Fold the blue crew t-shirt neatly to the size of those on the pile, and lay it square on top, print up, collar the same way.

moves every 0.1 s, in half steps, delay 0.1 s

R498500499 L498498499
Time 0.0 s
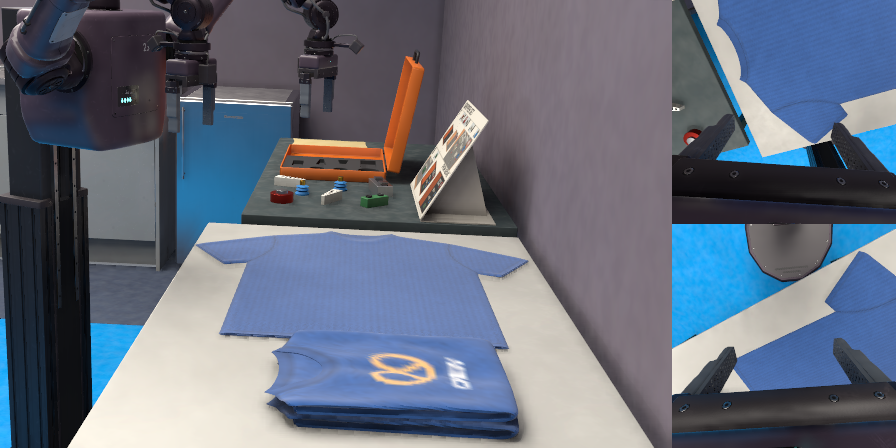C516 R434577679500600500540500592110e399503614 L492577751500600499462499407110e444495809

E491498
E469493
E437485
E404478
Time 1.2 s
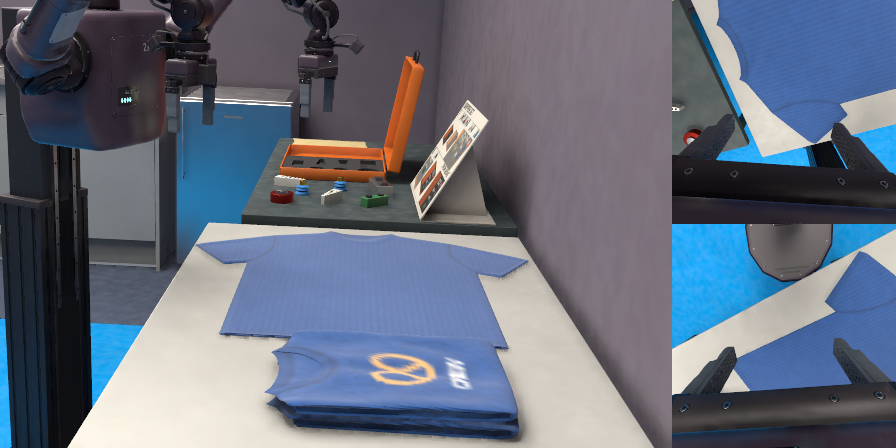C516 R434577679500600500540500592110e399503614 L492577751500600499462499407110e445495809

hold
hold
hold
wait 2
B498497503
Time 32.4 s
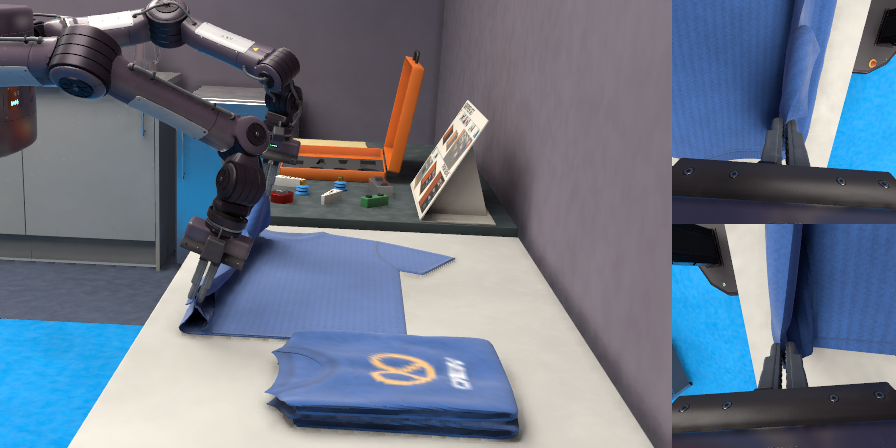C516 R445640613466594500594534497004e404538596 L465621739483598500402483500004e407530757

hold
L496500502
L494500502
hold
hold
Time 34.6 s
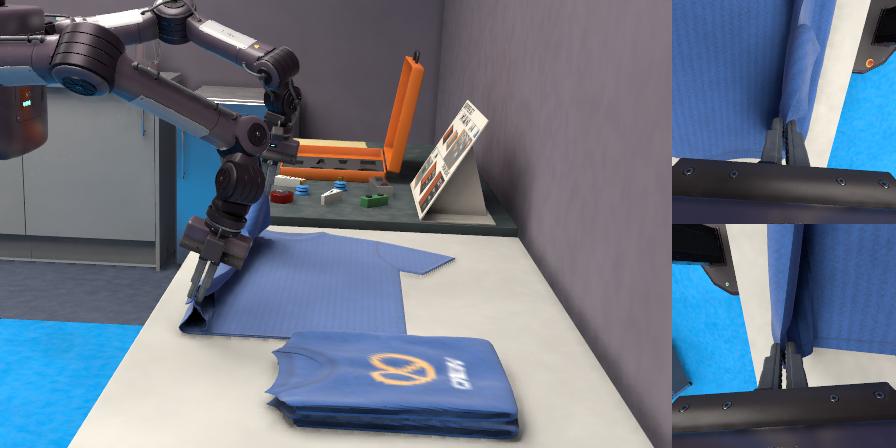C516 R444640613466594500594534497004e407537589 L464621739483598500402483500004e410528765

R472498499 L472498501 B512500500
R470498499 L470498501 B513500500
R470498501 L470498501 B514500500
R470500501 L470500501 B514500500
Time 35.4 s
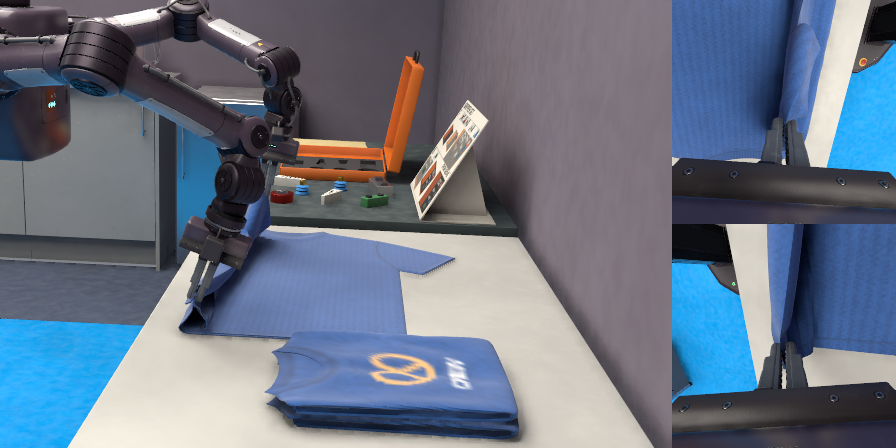C516 R444640613466594500594534497004e414536579 L464621739483599500401483500004e416527775

R466498499 L464498499 B516500500
R466498501 L464498501 B516500500
R464498501 L464500501 B517500500
R464498501 L464500501 B517500500
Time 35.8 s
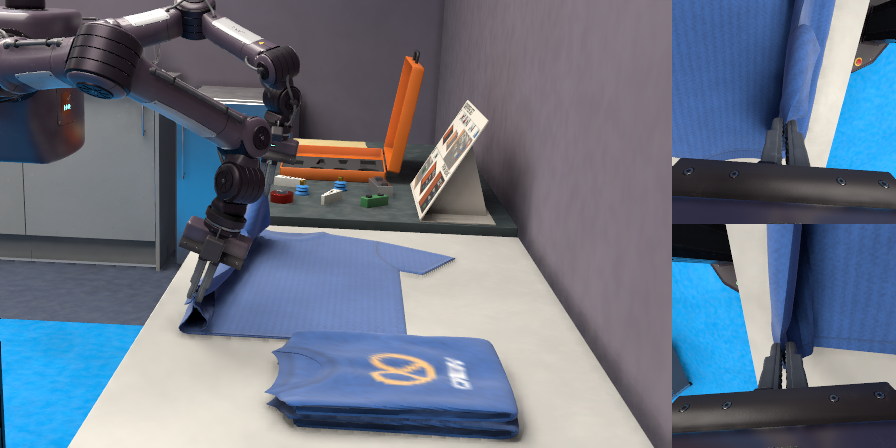C516 R444640613466594500594534497004e417536574 L464621739483599500401483500004e419527779

R466500501 L466498501 B517500500
R464500501 L466498501 B516500500
R464498501 L464498501 B516500500
R464498501 L464498501 B516500500
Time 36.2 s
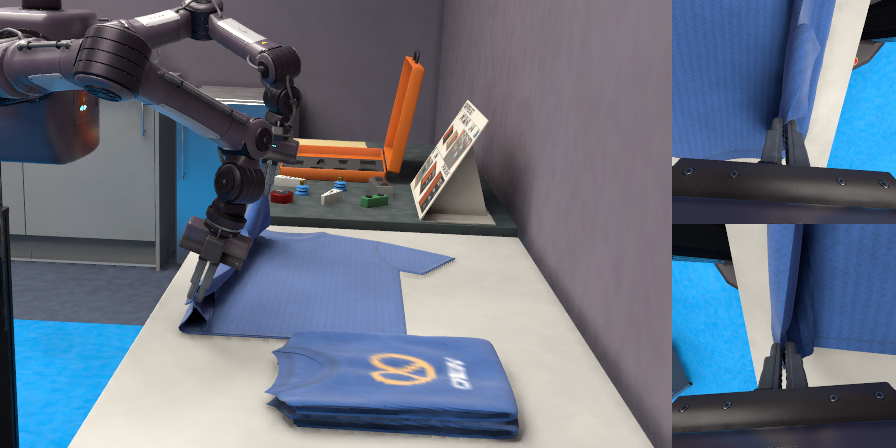C516 R444640613466594500594534497004e422536569 L464621739483598500402483500004e424527785

R466498501 L466498501 B516500500
R468500501 L466500501 B516500500
R468500501 L466500501e486498512 B515500500
R468500499e492496492 L468498501e488496508 B514500500
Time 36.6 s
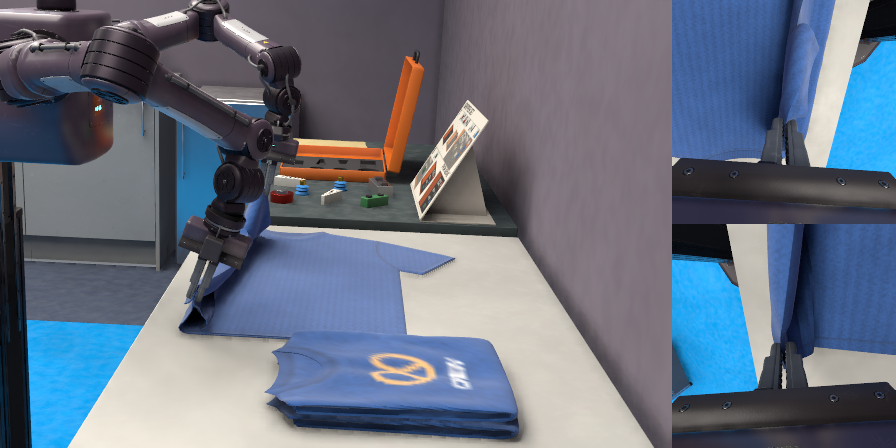C516 R444640613466594500594534497004e425537566 L464621739483599500401483500004e426528787

R468498499 L470498501 B514500500
R472498501 L470498501 B514500500
R474500501 L472500501 B513500500
R474500501 L476500501 B512500500
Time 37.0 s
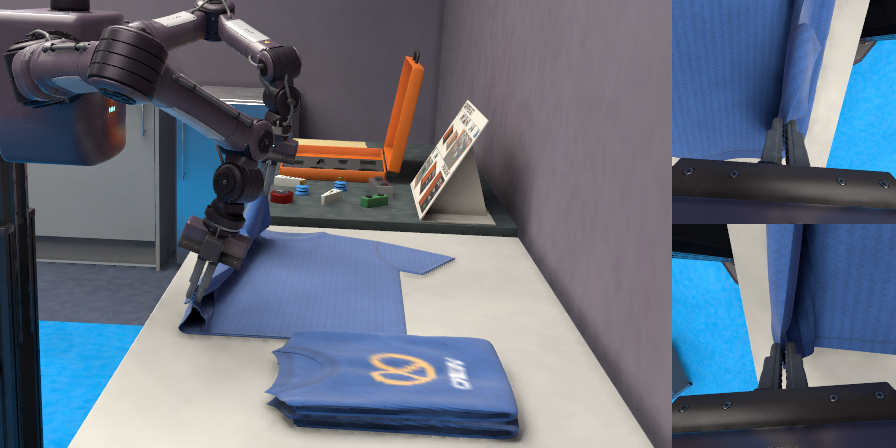C516 R444640613466594500594534497004e429536563 L464621739483599500401483500004e429528790

R474498501 L476498501 B511500500
R476498501 L476498499 B510500500
R480498501 L478498499 B510500500
R482498500 L482498500 B509500500
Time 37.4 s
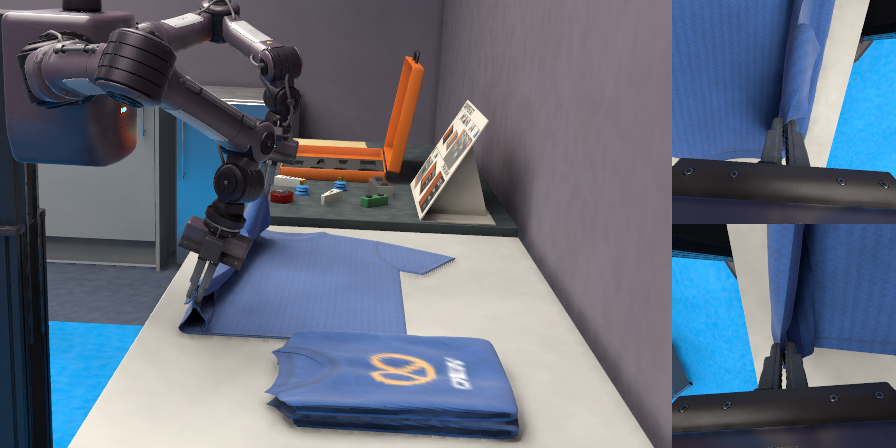C516 R444640613466594500594534497004e431537561 L464621739483598500402483500004e431529792

R484500500 L484498500 B507500500
R484500500 L484498500 B506500500
R484498500 L486498500 B506500500
R488498498 L488500500 B505500500
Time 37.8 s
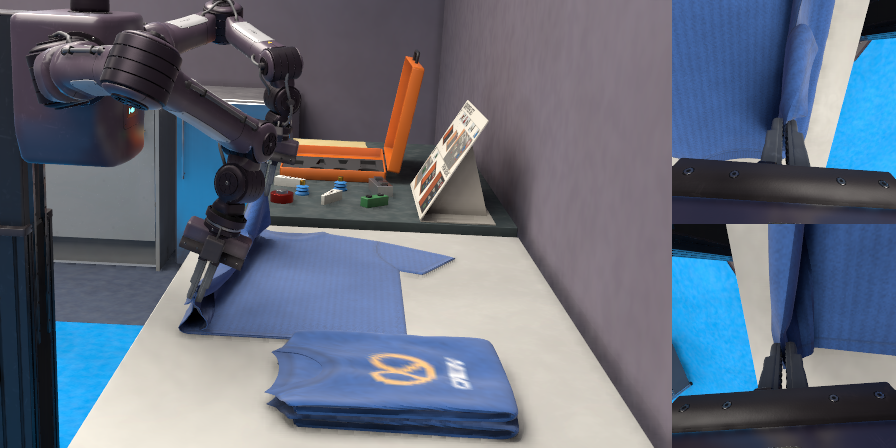C516 R444640613466594500594534497004e433537560 L464621739483598500402483500004e433530794

R492500498 L490500500 B504500500
hold
R496498500 L496498500 B501500500
hold
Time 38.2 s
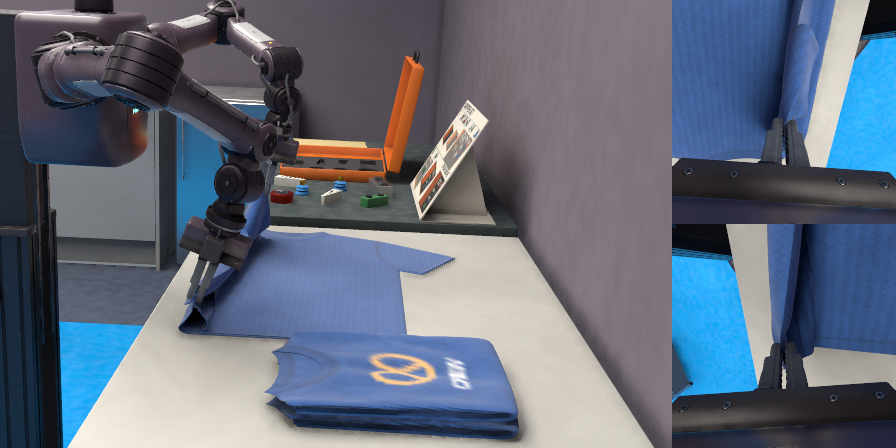C516 R444640613466594500594534497004e434538559 L464621739483598500402483500004e434530794

hold
hold
hold
hold
hold
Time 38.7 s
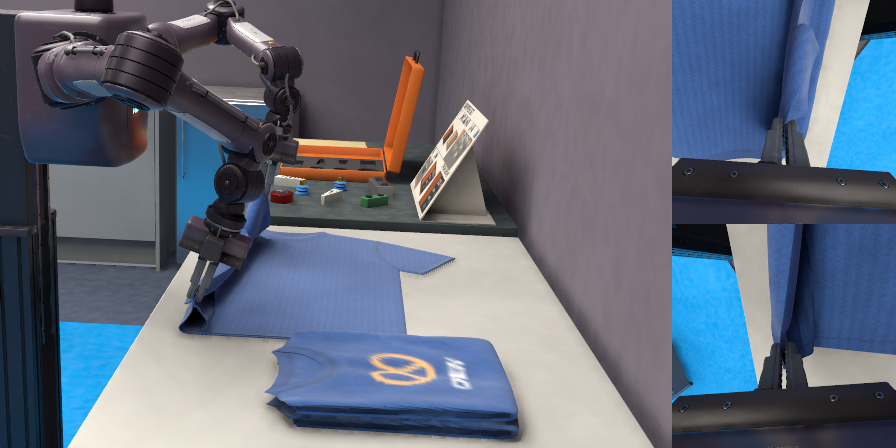C516 R444639613466594500594534497004e434538559 L464621739483598500402483500004e434530794

R498502500500500502500 L504506500500500504500
R500504500500500506500 L512516500500500508500
R502506500500500508500 L516520500500500510500
R504508502500500508500 L518522499500500512500
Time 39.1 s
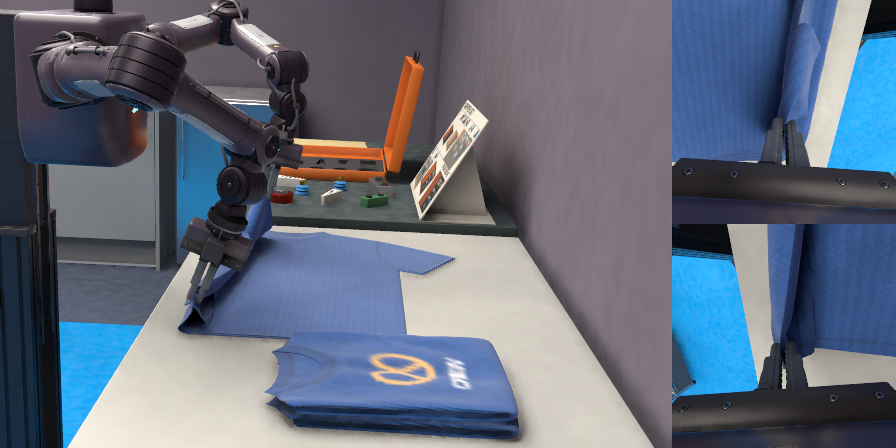C516 R444640613463593500593537497004e435538560 L466624739478598500402478500004e437530793

R502508502500500508500 L520524499500500514500
R502508500500500510500 L520524499500500514500
R502508500500500510500 L518526498498500514500
R502510500500500510500 L520528497498500514500
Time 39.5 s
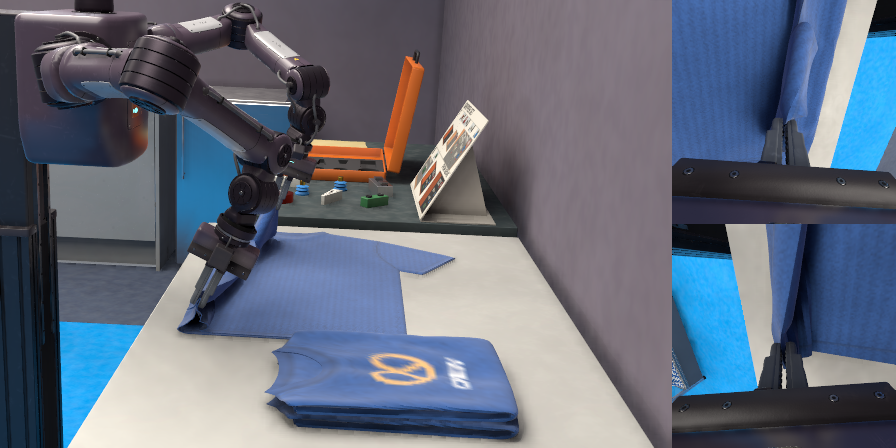C516 R445642613456590500590544497004e439539563 L471629739468595501405468500004e445532786

R502510500500500510500 L522530499500500514500
R504510500500500510500 L520530499500500514500
R504510500500500510500 L520528499500500512500e541506447
R502510498500500508500 L520528499500500512500e540500441
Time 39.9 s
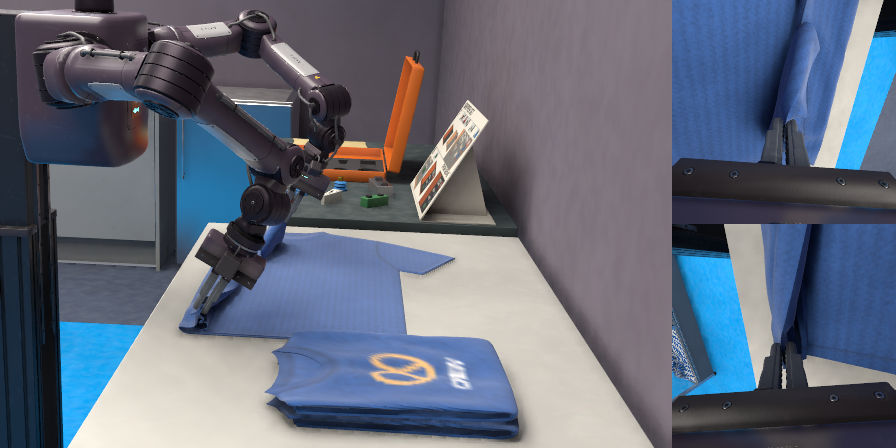C516 R447645613449586501586551498004e443541567 L476636739457590500410457500004e453535778

R502508498500500508500 L518526500500500512500
R502508500500500508500 L516524500500500512500
R502508500500500508500 L514524502500500510500
R502508500500500508500 L512522502500500508500
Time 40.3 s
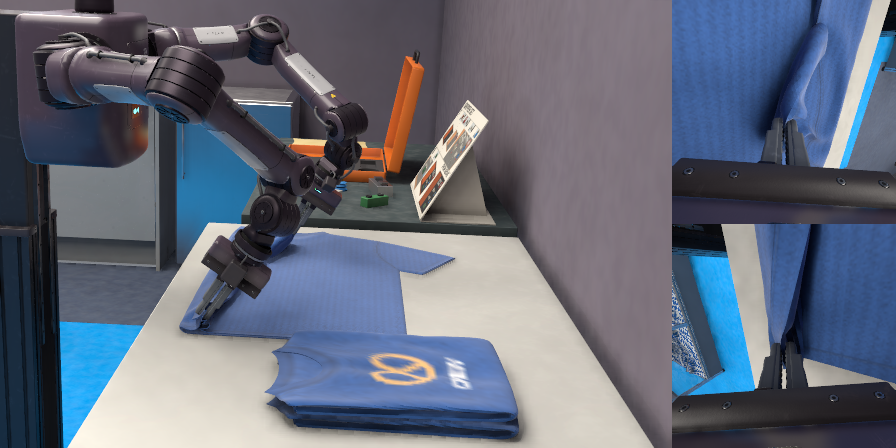C516 R448647613443582501582557498004e447543571 L481643739448585501415448500004e462539764

R500508500500500506500 L510520502500500508500
R500506502500500506500 L508518500500500508500
R500504500 L506516502500500508500
R500504500500500504500 L506514502500500506500
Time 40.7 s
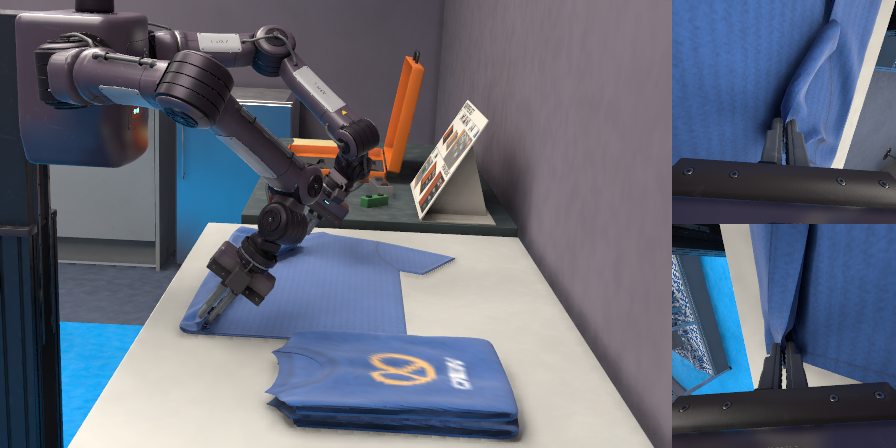C516 R448649613440580501580560498004e450545573 L484647739442582501418442500004e466544756

L502508500
hold
hold
hold
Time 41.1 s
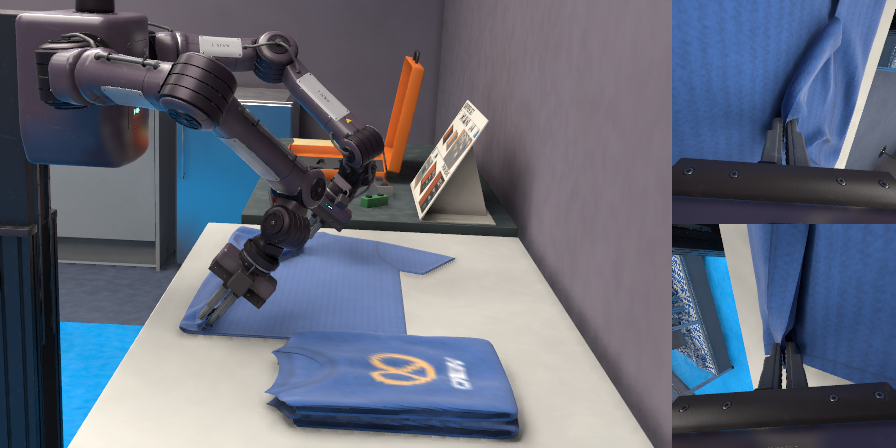C516 R448649613438579501579562498004e450545574 L484648739441581501419441500004e466546754

hold
R498498500498500500532 L498498500500500502532
R500496500 L500496500
R500494500500500500500 L500494500
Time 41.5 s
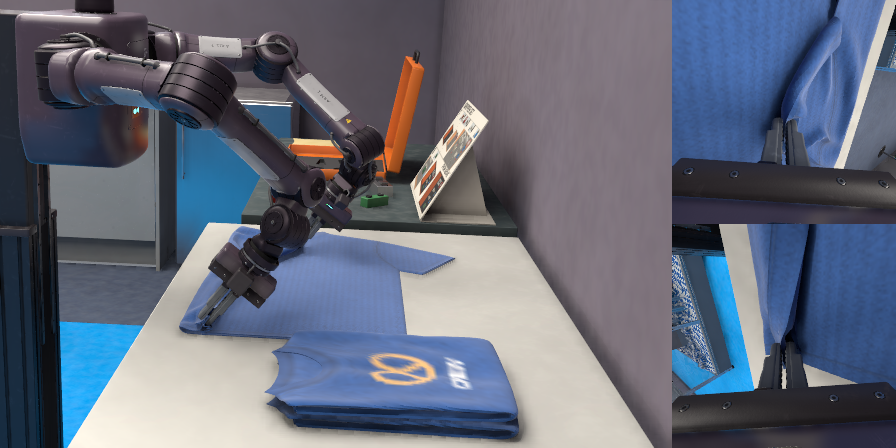C516 R448649613438579500579562497006e450545575 L485648739441581501419441500010e467546752

L498494500
R498496500
R500494500 L496496500e506494488
R500494500 L498494500e506490486
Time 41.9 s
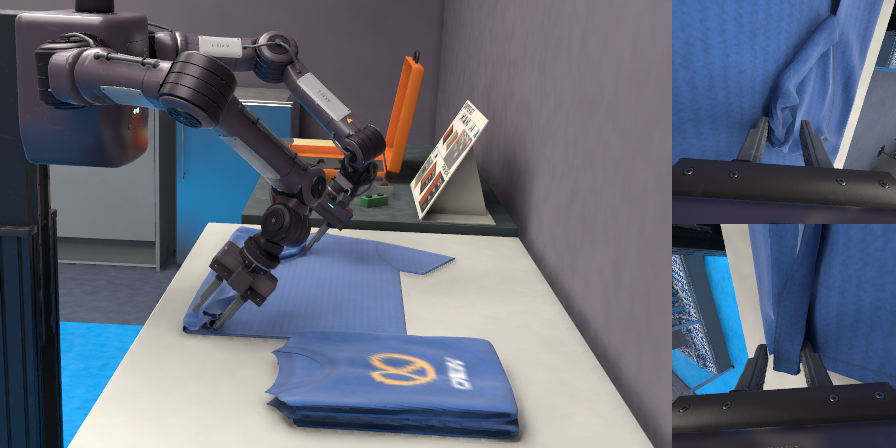C516 R449648613438579501579562497036e450545574 L485648739441581501419441500036e467546752

R500494500 L500494500e506494486
hold
R500496502 L498496500
hold
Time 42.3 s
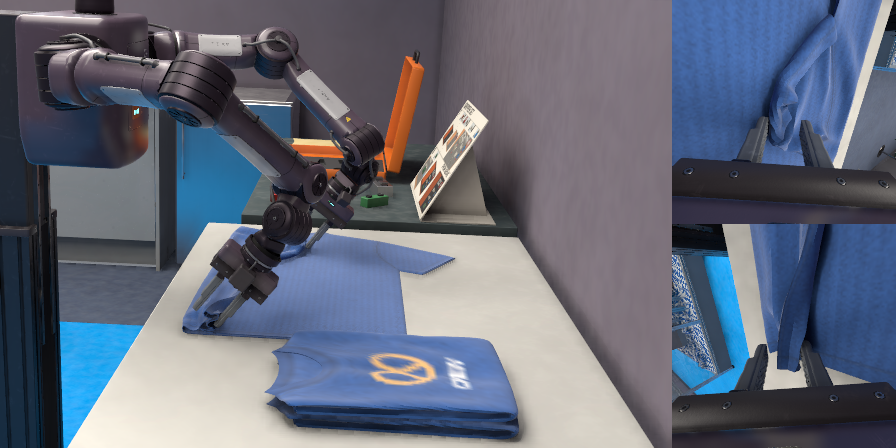C516 R449647613438579501579562497036e450544574 L485647739441580501419441500036e467543751

hold
R498498500
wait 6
R502500500500500494500 L500500502500500494500
R504502500500500488500 L504500502500500488500
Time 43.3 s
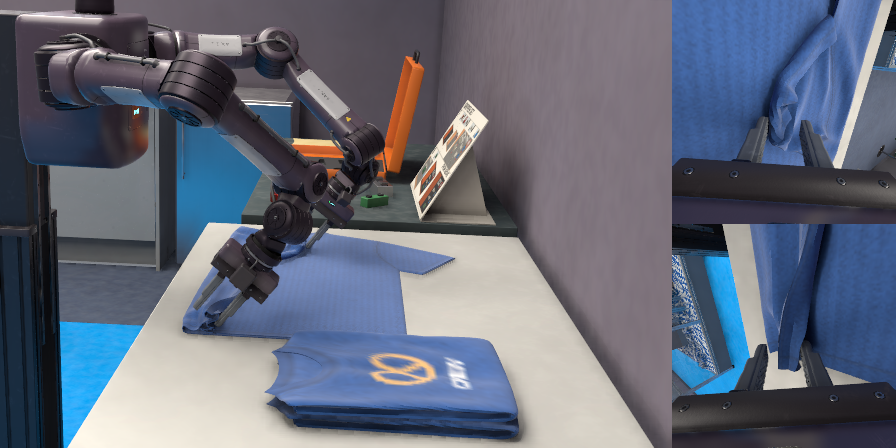C516 R450647613440580501580560497036e450544574 L486647739442582501418442500036e467543752

R506502502500500484500 L506500502500498486500
R506500502500500482500 L508500500500500484500
R508500500500500482500 L510502500500500482500
R510502500499500480500 L510502500500500482500
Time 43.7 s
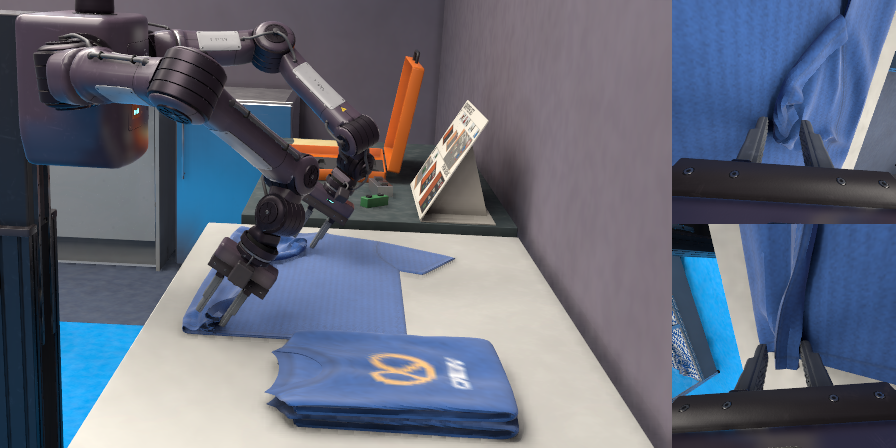C516 R451648613449586500586551497036e447543571 L488647739451587500413451500036e465541758

R510502502501500480500 L512502502499500480500
R510502500501500478500e484490486 L514502500499500480500
R510502500499500478500 L514502500499500480500e487502528
R512504500499500478500 L516502498499500478500e485510530
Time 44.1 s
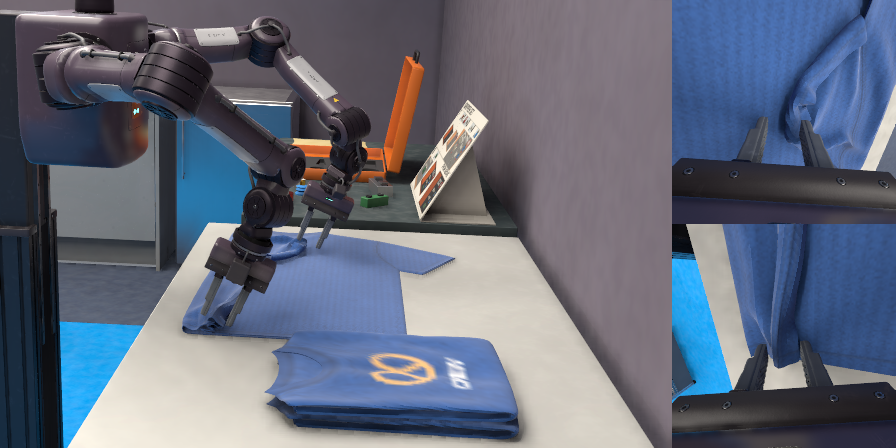C516 R454648613463593501593537497036e443541566 L491648739464593500407464500036e461538765

R512504500499500476500 L516504500501498478500e485506530
R514502502499500476500 L518504500501500478500e485508528
R514502500499500478500 L520502497499500478500e485512526
R516500500501500478500e482510483 L520498497499500480500e486510516
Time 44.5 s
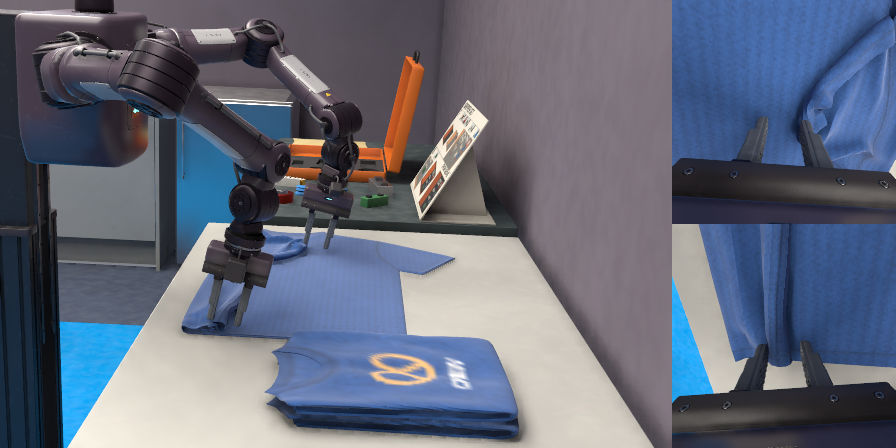C516 R458650613480598500598520497036e439540562 L495649738481598500402481500036e457540773

R518498500500500482500e482516483 L522498497500500484500
R518500499500500486500 L522500497500500486500
R520500499500500486500 L524498497500500486500
R520500499500500486500 L524498497500500486500
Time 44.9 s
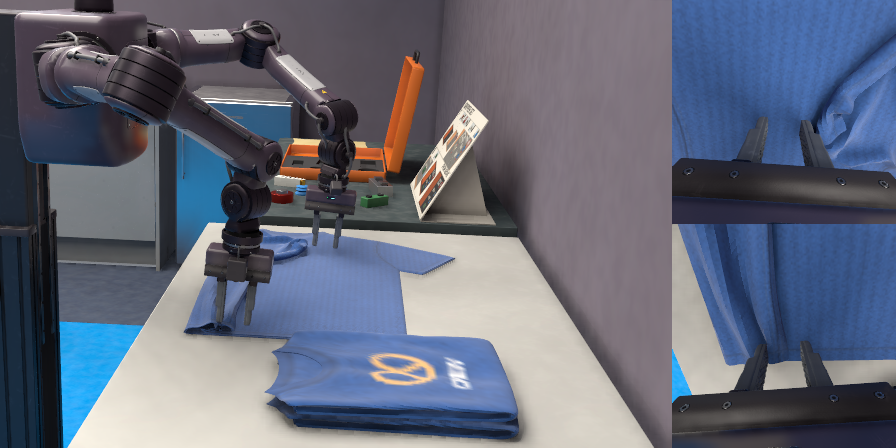C516 R462650613493600500600507497036e435542559 L500649738493600500400493500036e455541776

R518498500500500490500 L522498495500500490500
R516498500500500494500 L518498496500500494500
R518498502 L518498496
R516496502 L518496496
